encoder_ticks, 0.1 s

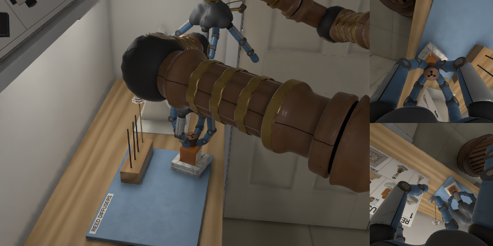R joints 76 72 -68 109 79 -116 -63, 579 -522 295, 0 0 -100, 0 100 0, 30, tips 0 -25 179, 146 0 158, 0 24 178, -146 0 158. L joints -16 91 -108 72 -84 73 165, 564 -318 119, 0 0 -100, 21 98 0, 37, tips 0 28 178, 28 0 179, 0 -28 178, -28 0 179. Torso joints 404. Camera 269 619 787, 27 -80 -53, -94 -33 2
2915,2871,1272,3287,2944,732,1328,30,0,-25,179,146,0,158,0,24,178,-146,0,158,1867,3079,817,2872,1094,2873,3929,37,0,28,178,28,0,179,0,-28,178,-28,0,179,404

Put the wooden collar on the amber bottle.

2915,2871,1273,3287,2944,732,1328,30,0,-25,178,146,0,158,0,25,178,-146,0,158,1867,3077,815,2873,1093,2872,3929,22,0,19,174,12,0,171,0,-14,172,-12,1,172,404
